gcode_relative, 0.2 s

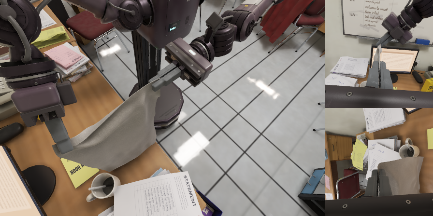R 412 -580 416, 56 -26 -78, -81 0 -58, 2. L 418 -367 443, 0 -99 -10, -100 0 4, 2. Camera 577 -499 712, -33 34 -88, 64 77 6

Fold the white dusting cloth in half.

T1 G91 G1 X0.0 Y0.0 Z0.0 A0.0 B0.0 C0.0 S4.4
T2 G91 G1 X0.0 Y0.0 Z0.0 A0.0 B0.0 C0.0 S0.9
